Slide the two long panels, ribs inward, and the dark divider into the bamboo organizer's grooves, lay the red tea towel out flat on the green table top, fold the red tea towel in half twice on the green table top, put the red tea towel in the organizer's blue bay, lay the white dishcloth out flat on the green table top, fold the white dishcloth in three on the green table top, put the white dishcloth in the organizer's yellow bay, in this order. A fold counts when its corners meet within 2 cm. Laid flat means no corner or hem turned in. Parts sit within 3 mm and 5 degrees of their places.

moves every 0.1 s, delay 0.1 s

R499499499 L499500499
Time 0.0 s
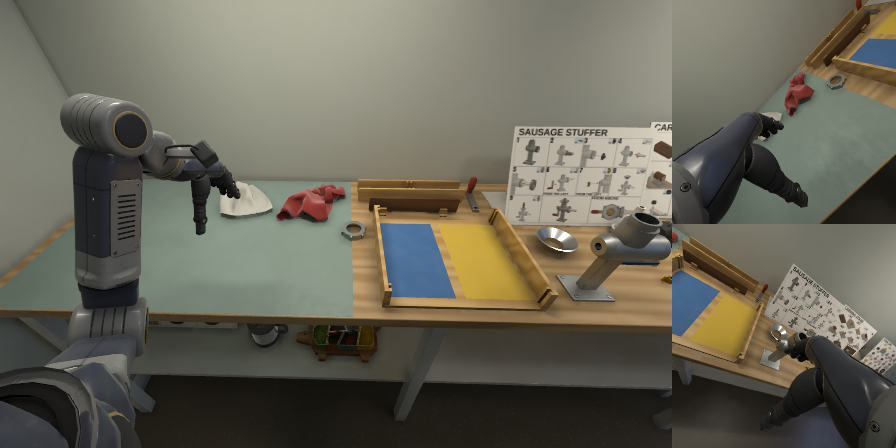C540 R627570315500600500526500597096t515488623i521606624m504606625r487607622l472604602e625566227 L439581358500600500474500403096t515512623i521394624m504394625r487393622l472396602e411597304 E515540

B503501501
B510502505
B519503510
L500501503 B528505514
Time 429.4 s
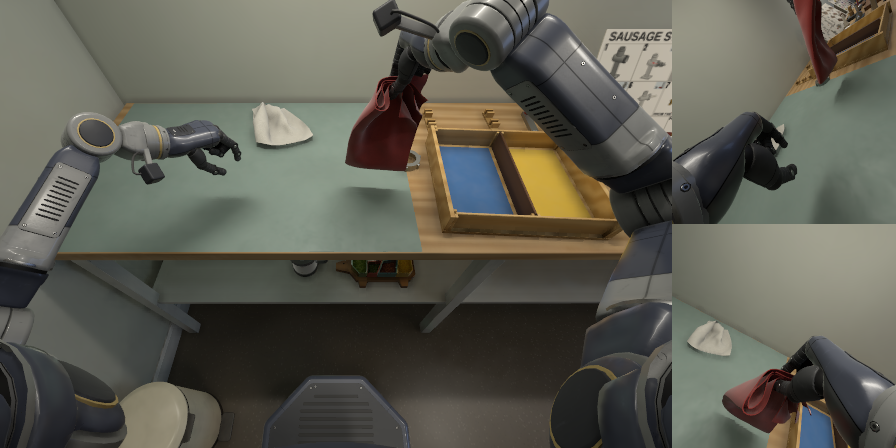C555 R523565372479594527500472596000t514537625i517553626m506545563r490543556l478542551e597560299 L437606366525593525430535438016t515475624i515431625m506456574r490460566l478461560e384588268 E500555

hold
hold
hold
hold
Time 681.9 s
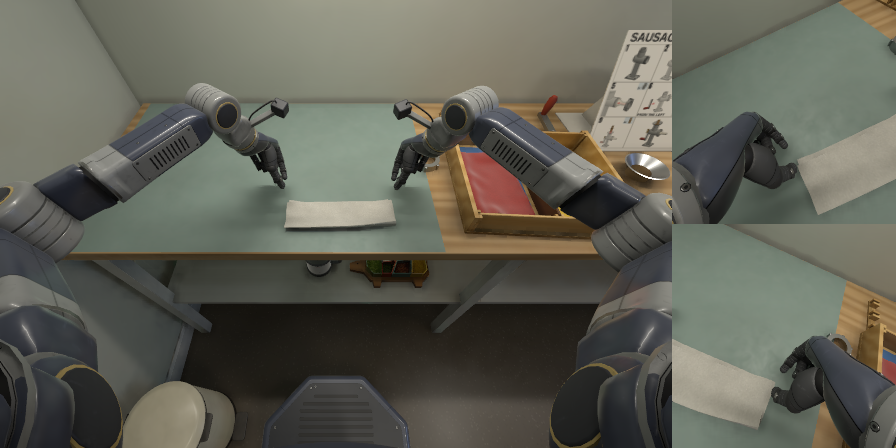C555 R534621368468590471500531595014t515527624i515567625m506544574r490540566l478539559e598573295 L465620368530591470500469405014t515473624i515433625m506456575r490460566l478461559e397570298 E500555

hold
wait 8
R499500498501498499500 L501499498502502500500
R498500497503495499500e500497501 L502500497503505501500t500501500
R496501496505491498500 L504501495505509502500
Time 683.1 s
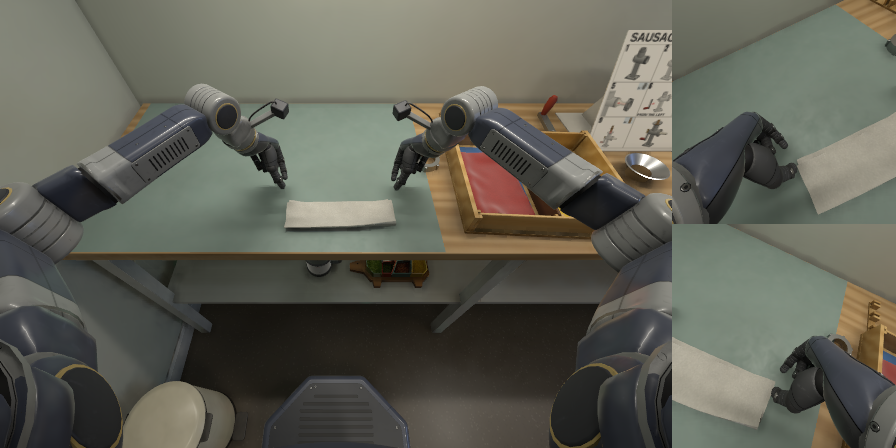C555 R533622367470591471497529596014t515527624i515567625m506544574r490540566l478539559e599572294 L465621368529591471497471404014t515474624i515433625m506456575r490460566l478461559e397570297 E500555

R495502495506488497500t500499500i500501500 L506502494507512503500i500499500
R494503494507486497500 L507502494507514503500
R494502494508486496500 L507502494507515503500
R494502495508486496500 L507503493508514504500e498500499
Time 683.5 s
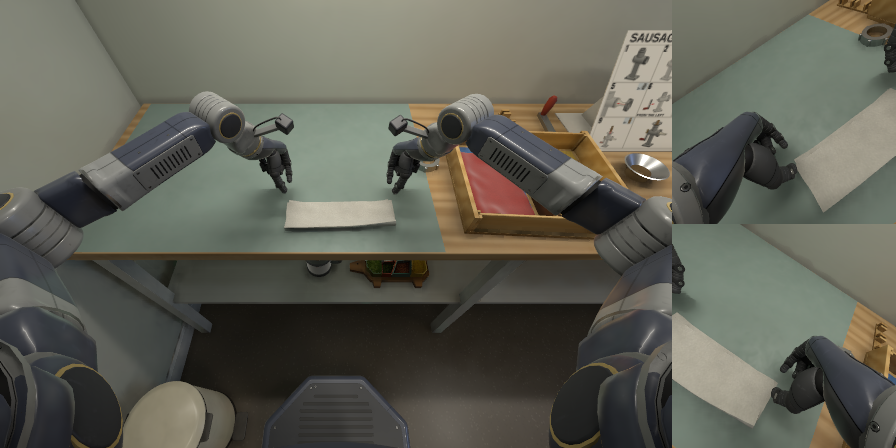C555 R531623365482596477476518595015t515526624i515568625m506544574r490540566l478539559e599573293 L468622366518596477476482405015t515474624i515432625m506456575r490460566l478461560e396572296 E500555

R493503495508485497500i500501500 L507503493508514504500t500501500
R493503494508485497500e501502498 L507502493508515503500
R493502494508485497500t501499500 L507503493508515503500i500499500
R494502495508486497500 L506503492508514504500
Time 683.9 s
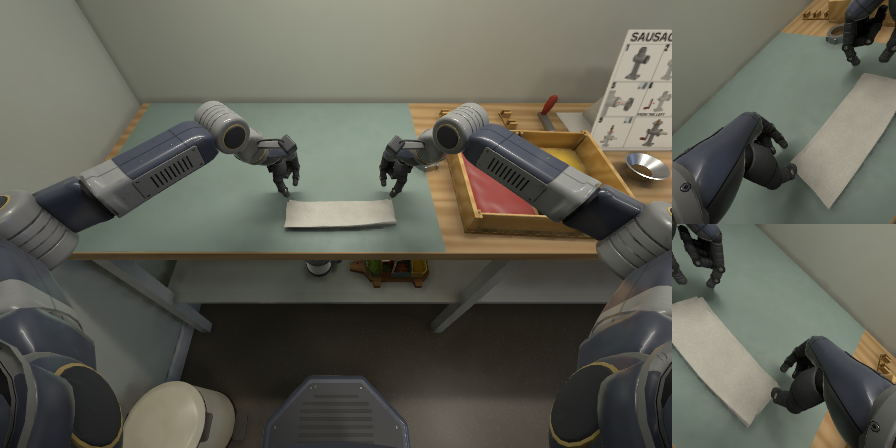C555 R529624364490598485458510590015t515526624i515568625m506544574r490540566l478539559e600575292 L470624364509598485458490410016t515475624i515432625m506456575r490460566l478461559e395572295 E500555

R494503494508486497500t500499500 L506503492508514504500
R495503494508486496500 L506503493508515503500
R494503494508485496500i500501500 L506503493507515503500t500501500
R493503495507485498500 L506503492506515502500
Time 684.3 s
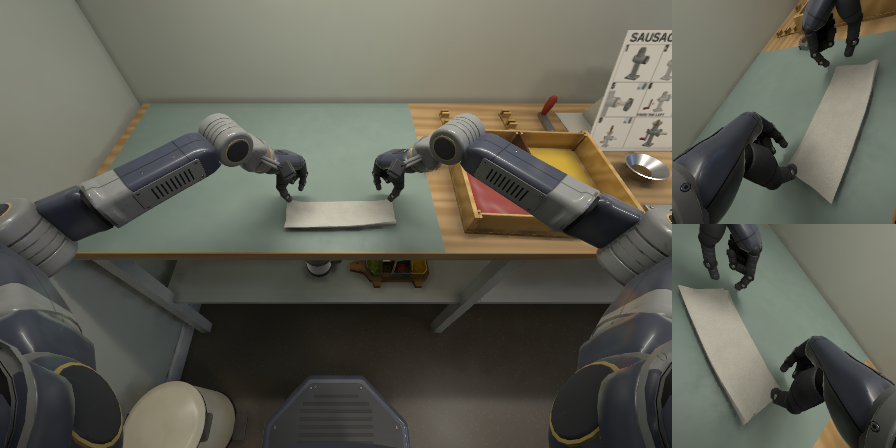C555 R526626362499600497437501577016t515525624i515569625m506544574r490540566l478539559e601576291 L473625361501600497437498423016t515475624i515431625m506456575r490460566l478461560e394574294 E500555

R493505495504484499500e499502500 L506504492505515501500e500502499
R493506494502484499500 L506506492503516501500
R493505494501484500500 L506506492501517500500
R493506494500484500500 L507507492500516500500
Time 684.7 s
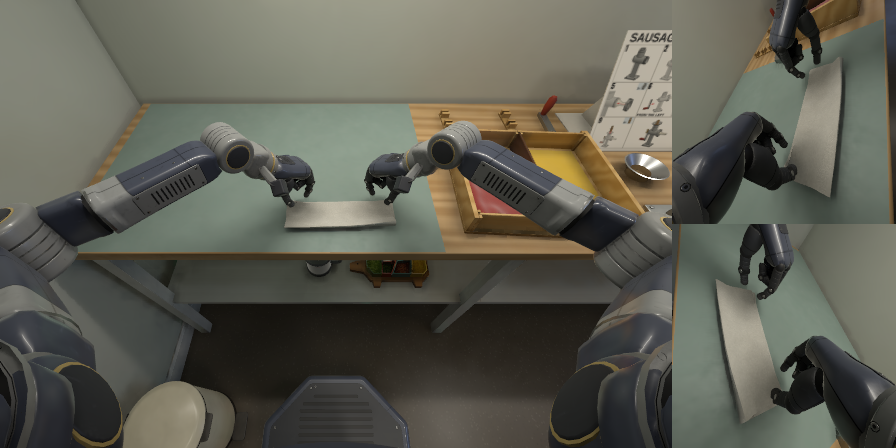C555 R523628361500600500421500562017t515525624i515569625m506544574r490540566l478539559e600578291 L475628358500600501421500438017t515476624i515431625m506456575r490460566l478461559e394576293 E500555

R495507494500485500500 L506506492500515500500
R497507495500491500500 L504507494500509500500
R498506497500497500500 L501506497500503500500
R499505498 L500505498
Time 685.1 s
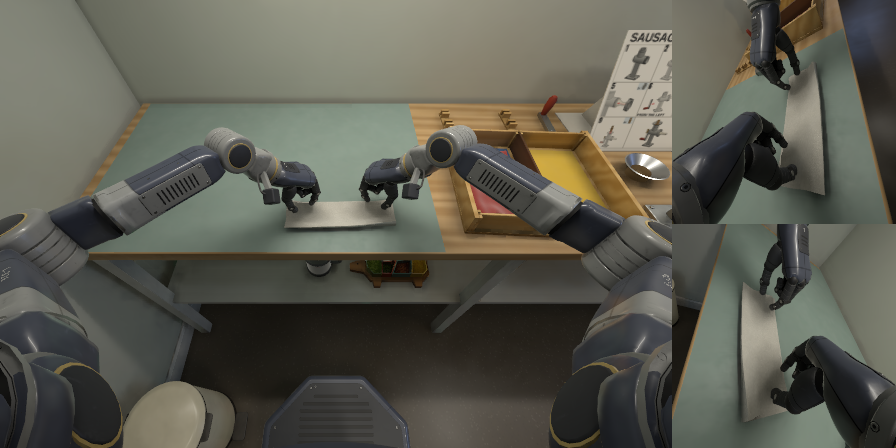C555 R522632359500600500413500550017t515525624i515569625m506544574r490540566l478539559e598580291 L477631356500600501413500450017t515476624i515431625m506456575r490460566l478461559e396578293 E500555

R500503499
L499501499
hold
hold
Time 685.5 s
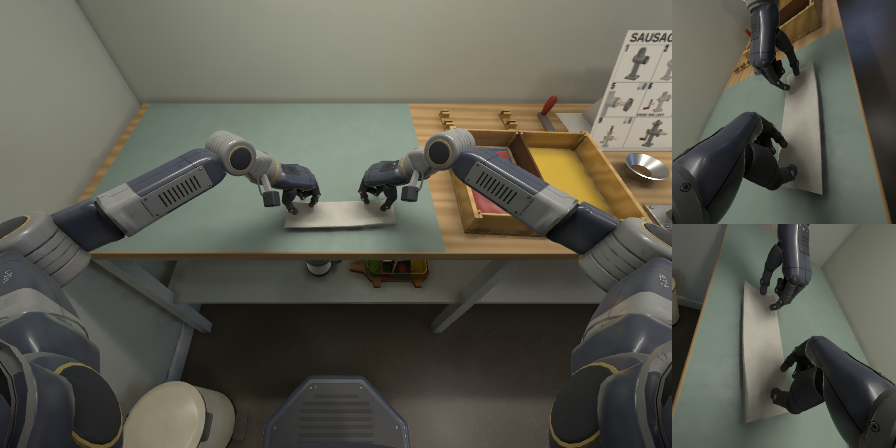C555 R522633359500600500413500550017t515525624i515569625m506544574r490540566l478539559e598581291 L477632356500600501413500450017t515476624i515431625m506456575r490460566l478461559e396579293 E500555

hold
R500500499 L501500499
R500501499 L501501499
R500503499 L500503499
R500504498 L500503500e501499502
R500504498e499500501 L500504500
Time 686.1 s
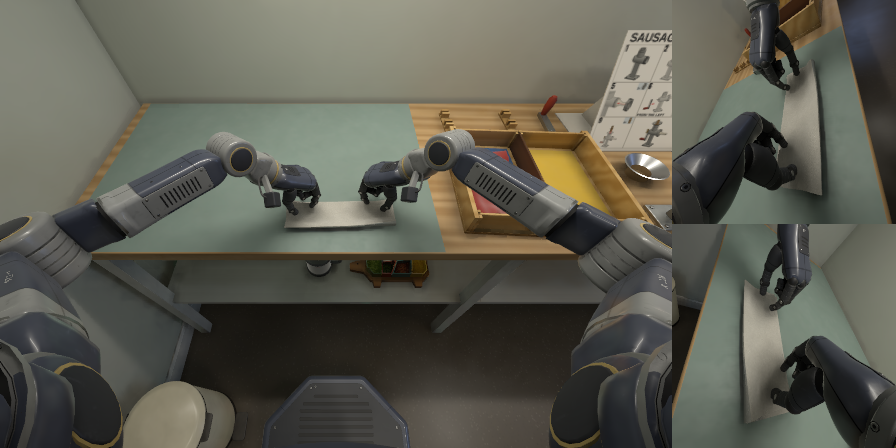C555 R522634359500600500413500550017t515525624i515569625m506544574r490540566l478539559e598582291 L477633356500600501413500450017t515476624i515431625m506456575r490460566l478461559e396579293 E500555

R500504499 L500504499
L500503498
R500502499 L500502499
Lt501500500
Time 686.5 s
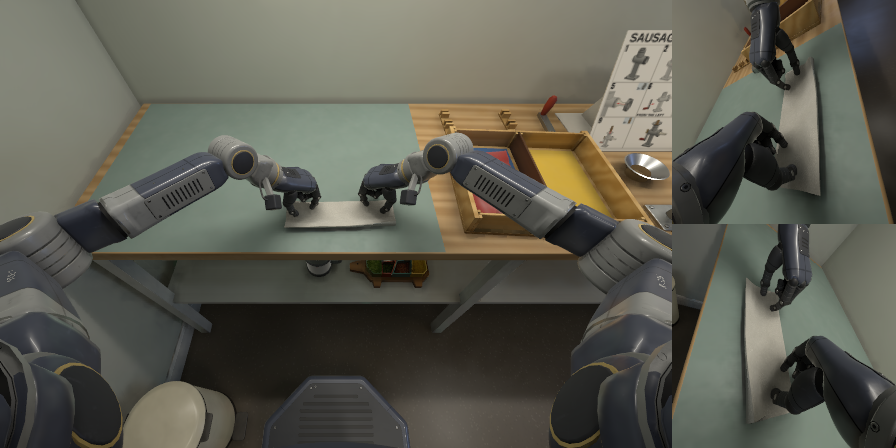C555 R522635359500600500413500550017t515525624i515569625m506544574r490540566l478539559e598582291 L477635357500600501413500450017t514475624i515431625m506456575r490460566l478461559e396579293 E500555

hold
Rt500499500
Ri499500500 Li499499500
hold
R500502498 L500501498
R500502497 L500501496t502500500
R500502494t500500501 L500501494i500499501
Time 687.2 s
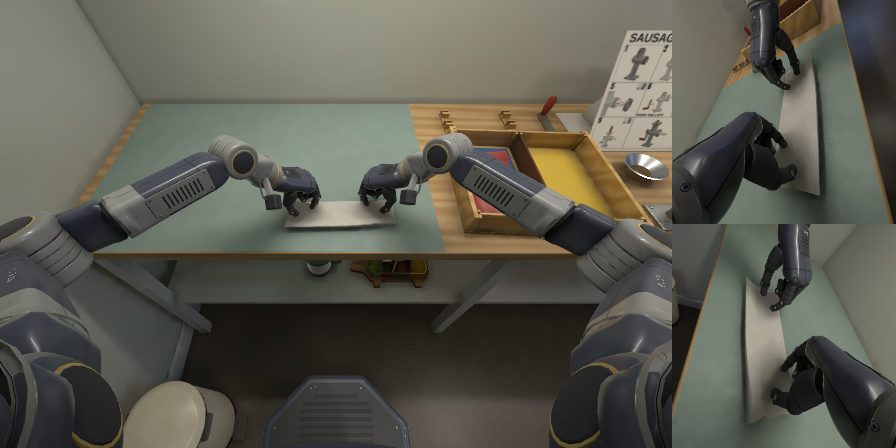C555 R522635359500600500413500550017t515524624i515569625m506544574r490540566l478539559e598582291 L477635357500600501413500450017t514475624i515431625m506456575r490460566l478461559e396579293 E500555

R500502491 L500501492
R500502490500501500500t502499501 L500502490500501500500t502501501
R500503489 L500502490t501502501i500501500
R500503489t503497501 L500502490
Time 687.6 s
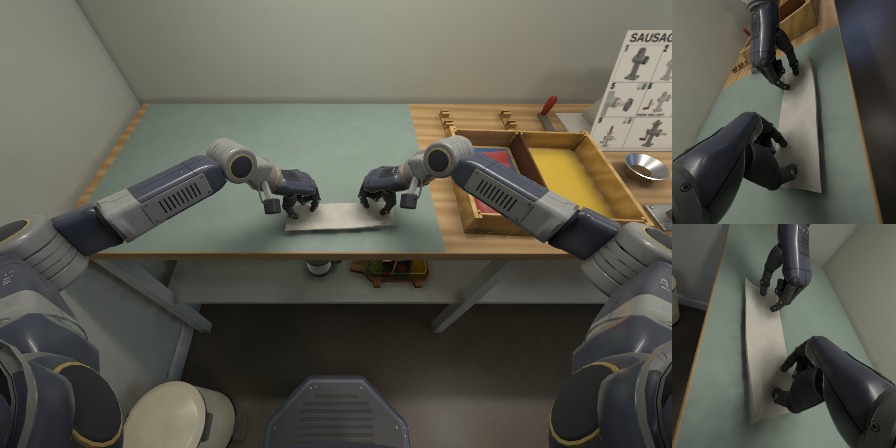C555 R521635356500600500414500551015t513526624i515569625m506544574r490540566l478539559e600582289 L477634353500600501413500451017t515475624i515430626m506456574r490460566l478461559e395580291 E500555

R500503490 L500502491
R500503492t504496501 L499502493
R500503494 L499502495i501501499
hold
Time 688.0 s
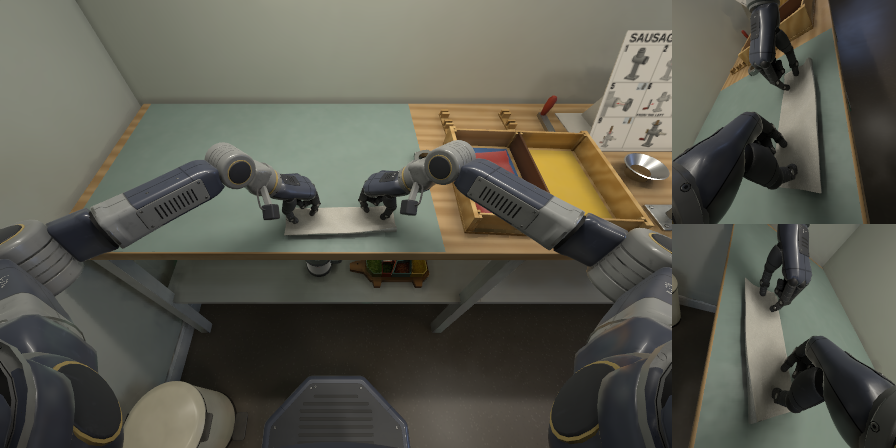C555 R521635354500600500414500551016t514526625i515569625m506544574r490540566l478539559e601583288 L477634351500600501413500451017t515475625i515430626m506456574r490460566l478461559e394580290 E500555

Rt504496500 Lt501503500i500501499
Li500501500
hold
Rt503496501
R500503497 L500502498
R500503495 L500502496500501500500
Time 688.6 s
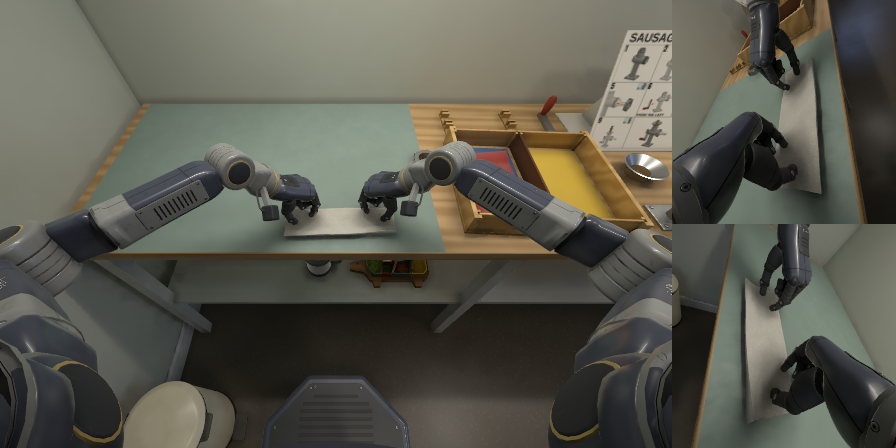C555 R521635353500600500414500551017t516524624i515569625m506544574r490540566l478539559e601583288 L477635351500600501413500451017t515476624i515431625m506456574r490460566l478461559e394580290 E500555

R500503492500501500500t502497501i501500500 L500502493
R500503488e505500495 L500502490i499500500
R500503485 L499502487
R500503485t502497500 L499502486499501500500e495499495
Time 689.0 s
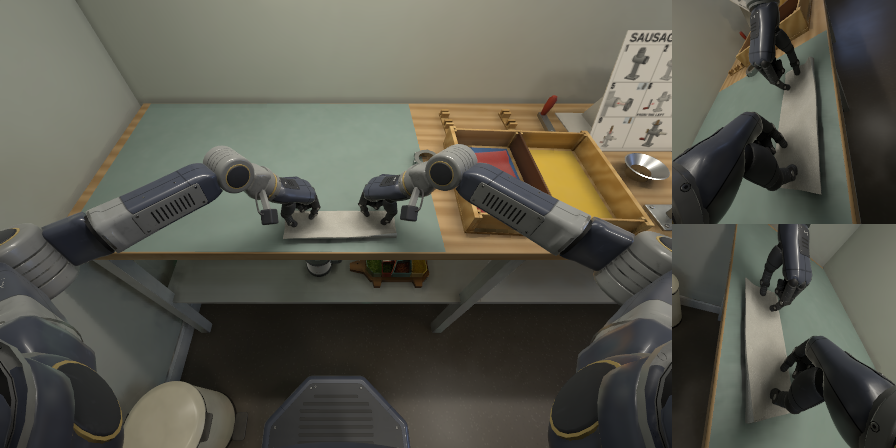C555 R521635349500600501414500552017t516524625i516569625m506544574r490540566l478539559e603582286 L477634347500600501412500452017t515476624i515431625m506456574r490460566l478461559e392581288 E500555

R500503485499501501500t501497500i499500500 L499502486t501502501
R500503484 L499503487500501500500
R500503484500501500500 L499503487500501500500
R500502484 L499503486i500499500
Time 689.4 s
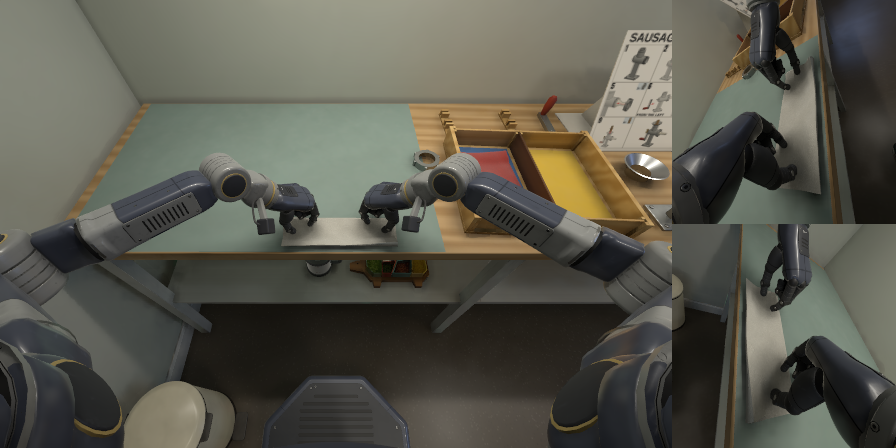C555 R521635344500600500415500553017t515524624i515569625m506544574r490540566l478539559e605583283 L476634343500600501412500453017t514475624i515431625m506456574r490460566l478461559e390580286 E500555

R500502484500501500500 L499503485499501500500
R500503484 L499502486
R499503485 L500502486500501500500
R500503485499501500500t502498501e504500494 L500502487t502503500
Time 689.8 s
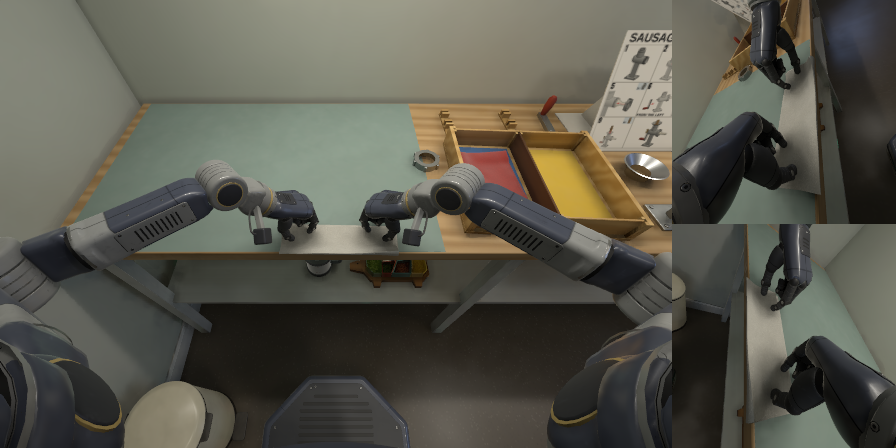C555 R521635337500600501416500554017t515524624i515569625m506544574r490540566l478539559e607584279 L476634337500600501411500454017t514476625i515430625m506456574r490460566l478461559e388581283 E500555

R500503487 L500502489i501500500
R499503490 L499503491t503502500
R500503494 L500502494
R500503496 L500502496t501498500i500502500
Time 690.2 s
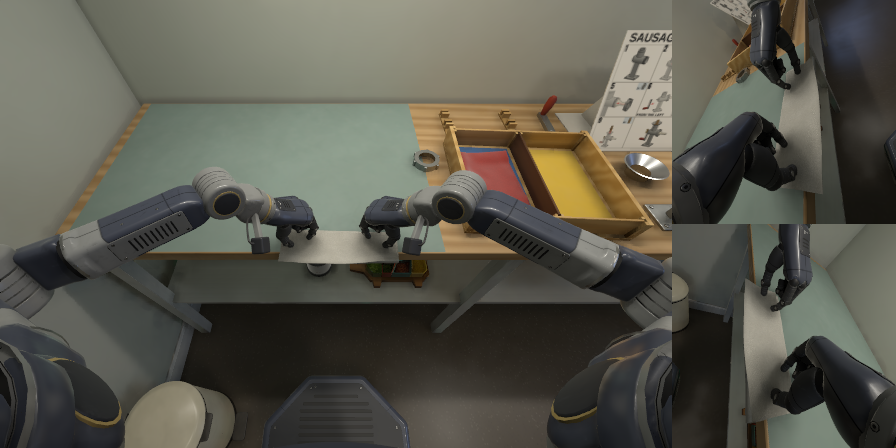C555 R521635334500600500416500554017t515524624i515569625m506544574r490540566l478539559e608584278 L476634334500600501411500454018t515476624i516430625m506456574r490460566l478461559e387581282 E500555

Lt500493499i500506499m500500498r500500498l501500498
Lt501490498i501509498m500500497r500500497
Lm500500497r500500497l501499497
Lt500497500i500503500m500500497r500500497
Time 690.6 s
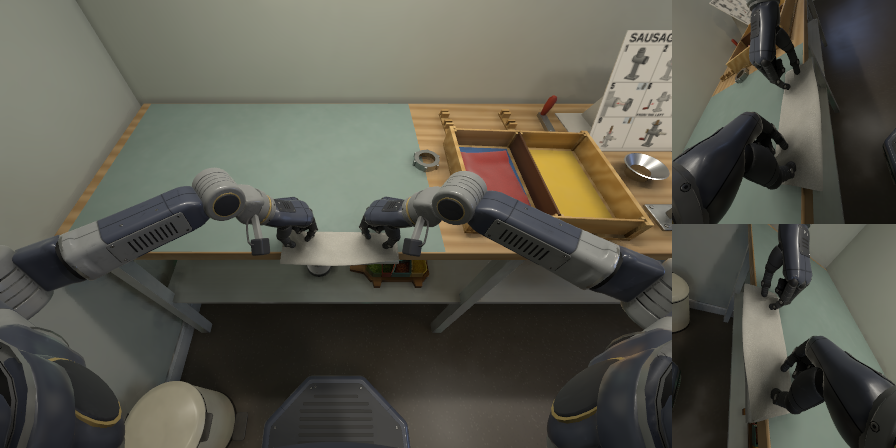C555 R521635334500600500416500554017t515524624i515569625m506544574r490540566l478539559e608584278 L476635334500600501411500454006t516468623i516438624m507456571r490460563l479460557e387582282 E500555

Ri501500500 Lt500501501i500499501m500500497r500500497l500500498
Lm500500497l500500498
Lr500499498
L500502499500501500500i499499501r500499500
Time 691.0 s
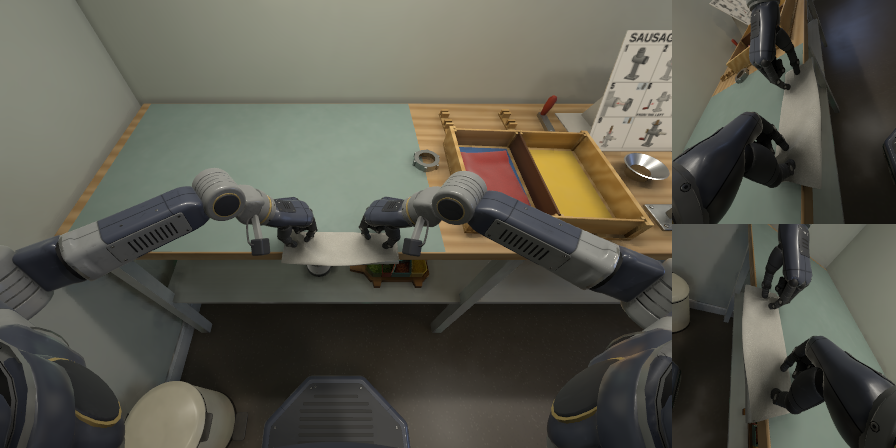C555 R521635334500600500416500554017t515524624i516569625m506544574r490540566l478539559e608584278 L476635334500600501411500454006t516468623i516437624m507456568r490460560l479460555e387582282 E500555

Lm500500501r500499501l500500501
Ri499500500 L500501499500500500500m500500502r500500502l500500502
R500501499 L499500500500499500500m500500503r500500502
R500499499500500501500 L499497500500498500500l500500502
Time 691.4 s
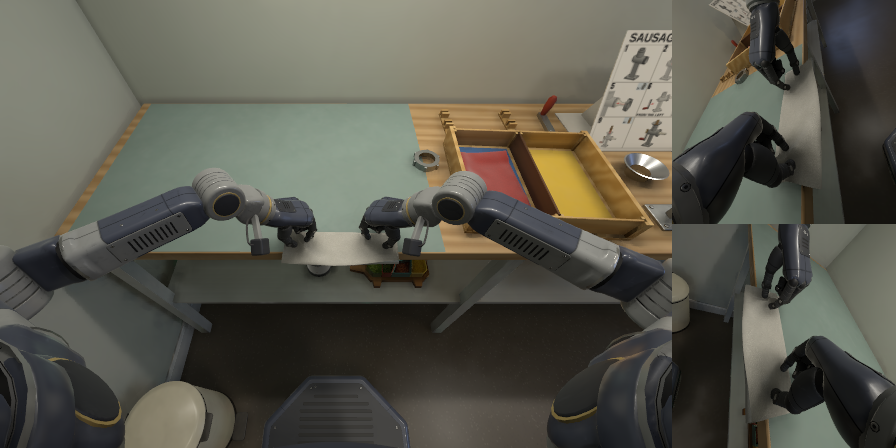C555 R521635334500600500416500554017t515524624i515569625m506544574r490540566l478539559e608584278 L476634334500600501411500454007t516468623i516437625m507456570r490459562l479460556e387582282 E500555

R500495499t502497501 L500493500501496499500t500504501i500497500m500500502r500500502
R501491498501501502500 L500490499501495499500t500506501i500495500m500500502r500501503l500501502e497496499
R501489499502501502500t499500500 L500489498501495499500t500506501i500495500m500500502r500501503l500501502
R501489498502501502500t498499499i500503500 L500489498502495498500t499507500i499493500m499500502r500500502l500500502
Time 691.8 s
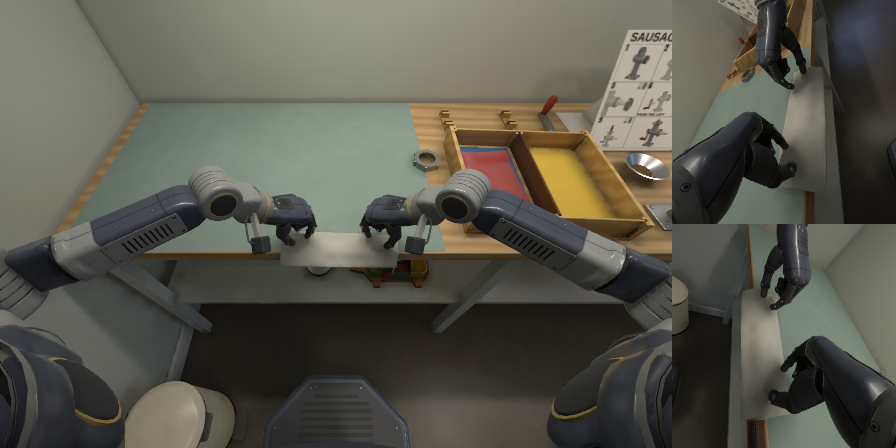C555 R521631334498600502416497555020t516522625i515569625m506544574r490540566l478539559e609583276 L476630334502600502415502448015t515475625i516432625m507456573r490460565l478461559e386580281 E500555

R501490496503502503500t498500499 L499490496503495496500r500500501
R501491494505504505500t499495499i500507500 L499492494504493494500t500506500i500495500m500500501
R502493491506507508500t500494500i500507500 L499493491506492492500t500507500i500493500l501500500
R502493489507508509500t500494500i500506500 L498493489507492492500
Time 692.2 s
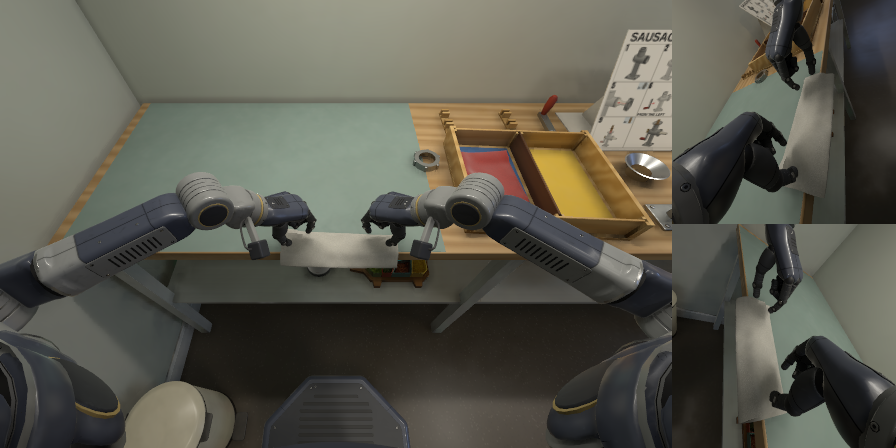C555 R521628332490599508421487559027t515518624i515576625m506544574r490540566l478539559e611587268 L476627332510599509421513441025t515481624i515425625m506456574r490460566l478461560e383584272 E500555

R502493489508509509500t500492500i500508500 L498493489508491491500t500509500i500491500
R502494489508509509500t500494500i500505500 L499494489508491491500t500505500i500495500
R502494490507509509500t500490500i500510500 L499494489508492491500t500511500i500490500
R501496490507508509500t500495500i500504500 L499496489508492491500t500505500i500496500
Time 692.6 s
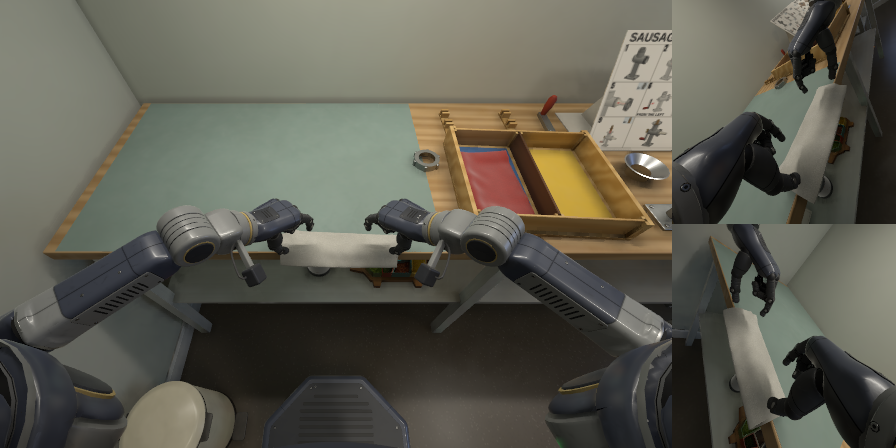C555 R522624328477594524434467568042t515508624i515586626m506544574r490540566l478539559e610596251 L476624327522594524434533433041t515492625i515414626m506456574r490460566l479461560e383595256 E500555

R499500489508508508500t500490500i500509500 L501499489508491492500t500510500i500490500
R496503489509508508500t500495500i500505500 L505503489509492492500t500505500i500495500
R494505489510508508500t500491500i500509500e478518457 L507506490510492492500t500509500i500491500e522521456
R493507490509508507500e480512462 L507507491509492493500
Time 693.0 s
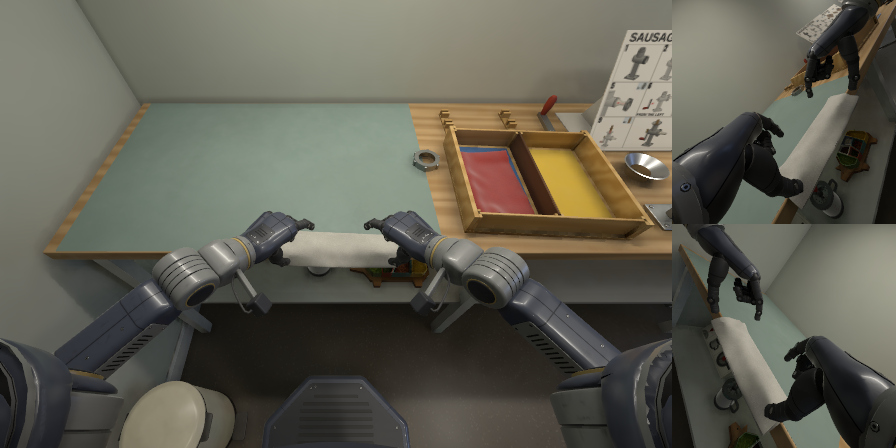C555 R520625325471588538446452569053t515500625i515594626m506544574r490540566l478539559e602606232 L478625324529588539446548431053t515499625i515407626m506456574r490460566l479461560e391606236 E500555

R493507493508507506500t500493500i500507500e484507472 L507507492508494495500t500508500i500493500e519510468
R494508495507506505500t500497500i500503500e495500484 L506508493507495495500t500504500i500497500e509503479
R495511496504503503500t500495499i500504499e501497494 L505511495504497497500t500505499i500496499e503500489
R497514498 L503514498i500497499
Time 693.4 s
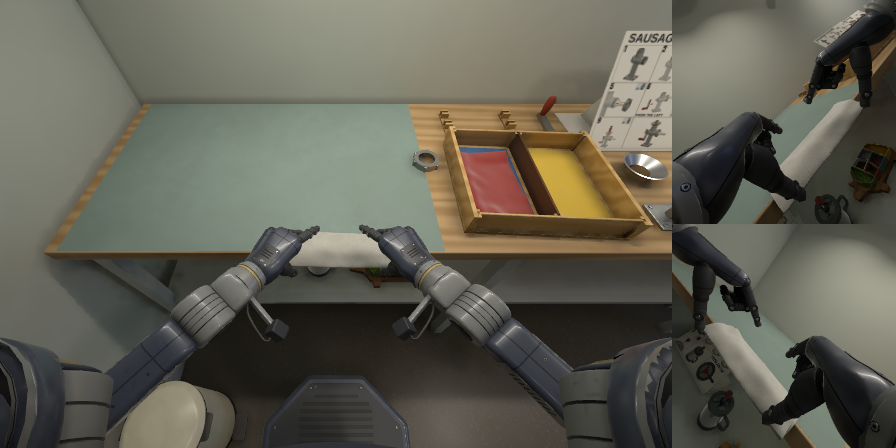C555 R517630323468581549456441568065t515493624i515601625m506544574r490540566l478539559e599607224 L481629322532581550456559432065t514508624i515399625m506456574r490460566l479461560e397609225 E500555

R499515501t500496499i500504499e500500501 L502515500500500500500t500504499i500496499e500500500
R500515501t500499500i500501500 L501515500t500501500i500499500
R500512500t500498500i500502500e501501501 L500512500t500502500i500498500e499501502
R500508500 L499508500t501501500
